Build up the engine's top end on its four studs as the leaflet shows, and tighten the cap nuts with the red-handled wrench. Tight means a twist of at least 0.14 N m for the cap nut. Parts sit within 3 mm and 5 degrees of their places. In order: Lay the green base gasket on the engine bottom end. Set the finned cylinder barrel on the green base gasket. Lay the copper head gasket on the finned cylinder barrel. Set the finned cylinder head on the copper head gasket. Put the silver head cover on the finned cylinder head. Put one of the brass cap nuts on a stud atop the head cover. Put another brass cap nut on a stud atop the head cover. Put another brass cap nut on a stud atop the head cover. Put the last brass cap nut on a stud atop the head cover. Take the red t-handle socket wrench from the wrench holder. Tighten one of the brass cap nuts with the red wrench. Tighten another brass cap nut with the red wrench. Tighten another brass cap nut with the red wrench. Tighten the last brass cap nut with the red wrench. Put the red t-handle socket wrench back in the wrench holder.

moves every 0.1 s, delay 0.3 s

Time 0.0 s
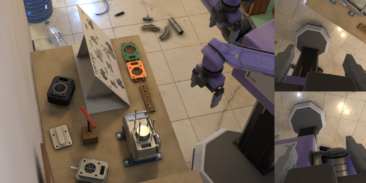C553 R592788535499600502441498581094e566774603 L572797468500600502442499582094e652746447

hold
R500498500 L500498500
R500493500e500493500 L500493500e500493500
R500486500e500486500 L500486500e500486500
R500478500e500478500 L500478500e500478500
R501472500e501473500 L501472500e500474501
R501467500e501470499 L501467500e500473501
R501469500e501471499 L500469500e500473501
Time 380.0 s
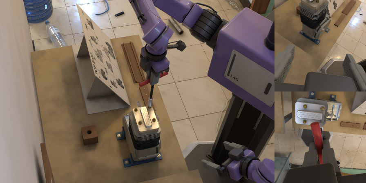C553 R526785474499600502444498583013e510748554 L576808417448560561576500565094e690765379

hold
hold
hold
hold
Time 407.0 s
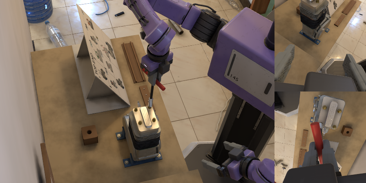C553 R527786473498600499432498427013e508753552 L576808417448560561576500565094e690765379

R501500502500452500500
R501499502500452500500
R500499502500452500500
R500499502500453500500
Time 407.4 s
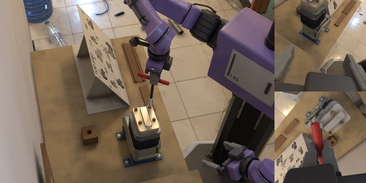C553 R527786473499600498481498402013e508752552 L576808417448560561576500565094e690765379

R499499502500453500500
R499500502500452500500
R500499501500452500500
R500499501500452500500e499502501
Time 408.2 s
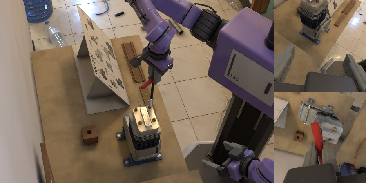C553 R528786474501600498580498440013e509752554 L576808417448560561576500565094e690765379

R498499501500452499500
R499499501500453499500
R499500500500453500500
R499500500500452500500
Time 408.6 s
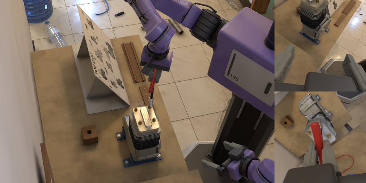C553 R528786475502600499600498491013e509752554 L576808417448560561576500565094e690765379

R499500499500452500500
R499499499500452499500
R499499499500453499500
R499499499500453499500
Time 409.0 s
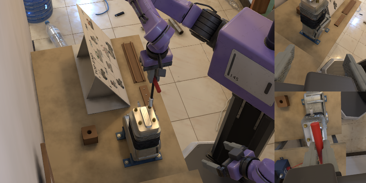C553 R528786475502600501589498546013e510751555 L576808417448560561576500565094e690765379

R499499499500452499500
R499500499500452499500
R499500499500452499500
R500500499500453500500
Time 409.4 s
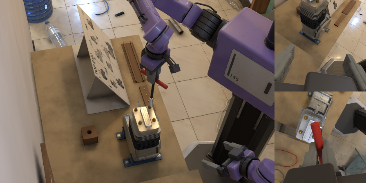C553 R527786475502600502552498586013e510750555 L576808417448560561576500565094e690765379

R500500499500453500500
R500500499500452500500
R499499499500453500500
R499499499500459500500
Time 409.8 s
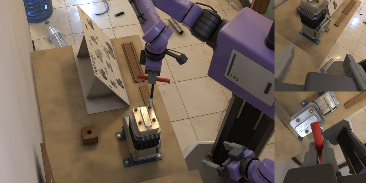C553 R526786475501600502498498600013e510749555 L576808417448560561576500565094e690765379

R499499499500468500500e499501498
R500500498500480500500
R501500497
R501502497
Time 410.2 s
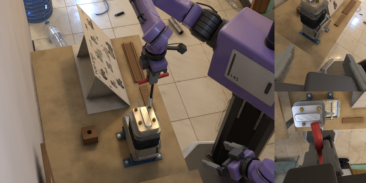C553 R525786475499600502451498587013e510749555 L576808417448560561576500565094e690765379

R501503498
R501505499
R500505499
hold
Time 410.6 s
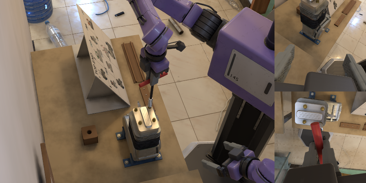C553 R525786474499600502444498583013e510749554 L576808417448560561576500565094e690765379

hold
hold
hold
R500500500499508500500
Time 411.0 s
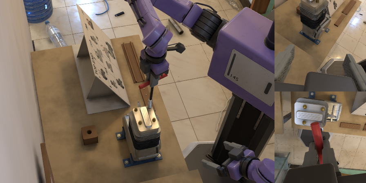C553 R525788474499600503444497583013e510749554 L576808417448560561576500565094e690765379

R500500501499517500500
R500500501499529500500
R500499502499538500500
R500499502500543500500
R500500502500545500500
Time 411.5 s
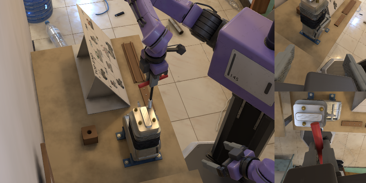C553 R526788475500600503458498591013e510750554 L576808417448560561576500565094e690765379

R501500502500545499500
R501500502500546499500
R501500502500546499500
R501500502500546499500
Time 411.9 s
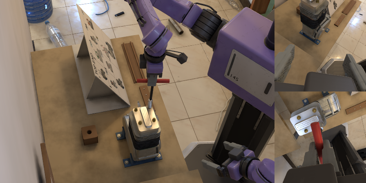C553 R526788475501600502508498600013e510750555 L576808417448560561576500565094e690765379

R501500502500545499500
R502499502500545500500
R502499502500545500500
R502499502500546499500
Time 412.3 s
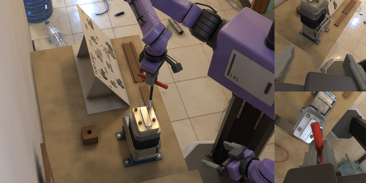C553 R526788475502600501558498582013e510751555 L576808417448560561576500565094e690765379

R502499501500546499500
R503499501500546499500
R503499501500545500500
R503499501500545500500e498505499
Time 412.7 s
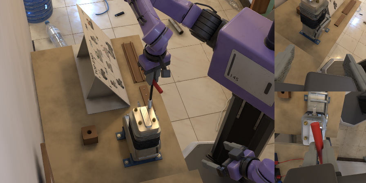C553 R527788475502600500591498541013e510752556 L576808417448560561576500565094e690765379

R503499500500545499500
R503499500500546499500
R502500500500546499500
R503500500500546499500
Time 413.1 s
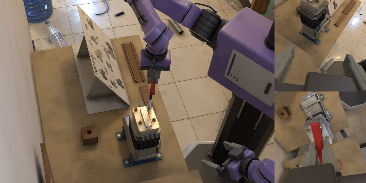C553 R527788475502600499599498489013e509753555 L576808417448560561576500565094e690765379

R503500500500546499500
R503500499500545499500
R503500499500545499500
R502500499500545499500
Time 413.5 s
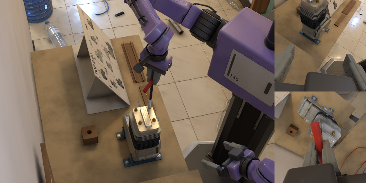C553 R527788474501600498580498439013e509753555 L576808417448560561576500565094e690765379

R502500499500546499500
R502500499500546499500
R502500498500546499500
R501500498500545499500
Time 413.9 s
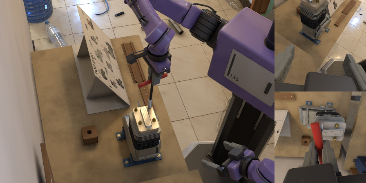C553 R527788474500600497538497408013e509754554 L576808417448560561576500565094e690765379

R501500498500545499500
R501499498500546499500
R501499498500546499500
R501500498500546499500
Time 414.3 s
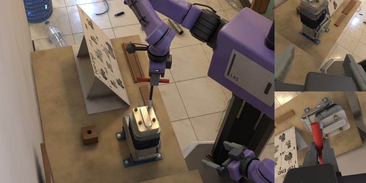C553 R527788473498600497486497401013e508754554 L576808417448560561576500565094e690765379

R500500498500545499500
R500500498500545499500e497504496
R500500498500545499500
R499500499500546499500
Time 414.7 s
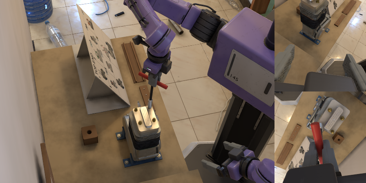C553 R526788473497600499437497422013e508754553 L576808417448560561576500565094e690765379

R499500499500546499500
R499500500500545499500
R499499500500539500500
R499499500500531499500
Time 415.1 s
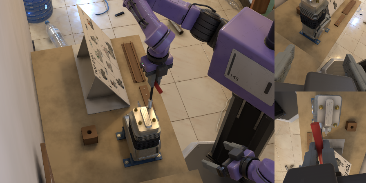C553 R526788473497600500406498465013e507755552 L576808417448560561576500565094e690765379

R499498500500517499500
R500496500500504499500
R501493500500498500500
R501491500
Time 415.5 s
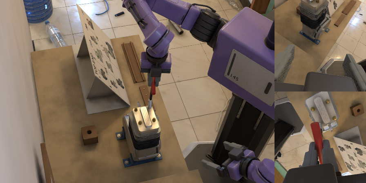C553 R526788474498600501400498503013e507755552 L576808417448560561576500565094e690765379

R500493500
hold
hold
R500499501
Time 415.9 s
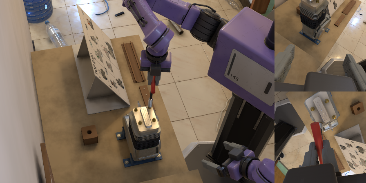C553 R526786474498600501400498502013e507754551 L576808417448560561576500565094e690765379

hold
hold
hold
R501500500500492500500
R501500500500482500500
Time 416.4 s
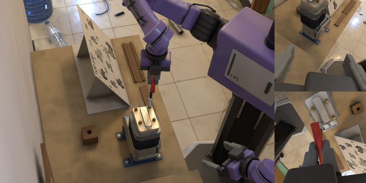C553 R525786474498600501400498502013e507754552 L576808417448560561576500565094e690765379

R502500500500470500500
R502499500500461500500
R502499500500455500500
R502499500500453500500
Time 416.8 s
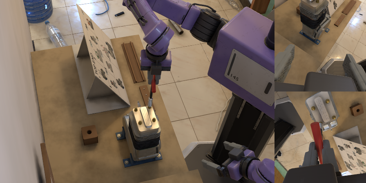C553 R526786474498600501401498490013e507754552 L576808417448560561576500565094e690765379

R502500500500453500500
R502500501500453500500
R502500501500453500500
R502500502500453500500
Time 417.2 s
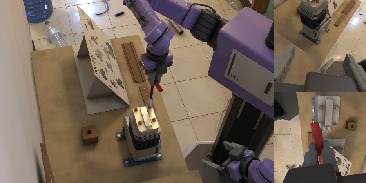C553 R526786473498600499418498442013e508753552 L576808417448560561576500565094e690765379

R501499502500452500500
R501499502500452500500
R500499502500452500500
R501499503500453500500
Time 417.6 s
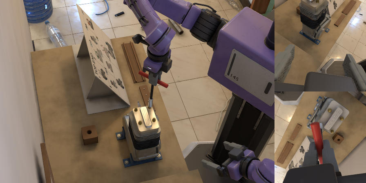C553 R527786473499600498461498408013e508752552 L576808417448560561576500565094e690765379

R500499503500453500500
R500499503500453500500e500503503
R500499502500452500500
R500500502500452500500
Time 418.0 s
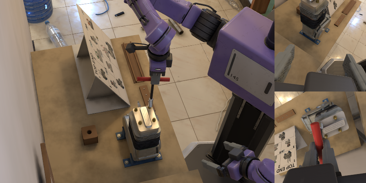C553 R528786473500600498516498401013e509752553 L576808417448560561576500565094e690765379

R499499502500452500500
R499499502500452500500
R499499501499452500500
R499499501499453500500
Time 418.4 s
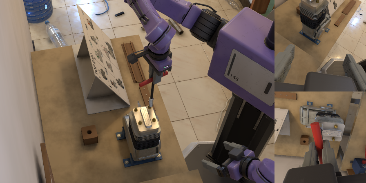C553 R528786474501600498566498425013e509752554 L576808417448560561576500565094e690765379

R499500501500453500500
R499500501500453500500
R499500500500452500500
R499500500500452499500
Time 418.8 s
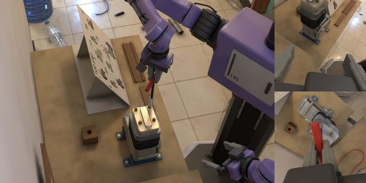C553 R528786475502600498596498471013e509752555 L576808417448560561576500565094e690765379

R498500501500452499500
R498500501500452499500
R498500500500452500500
R499500500500453500500
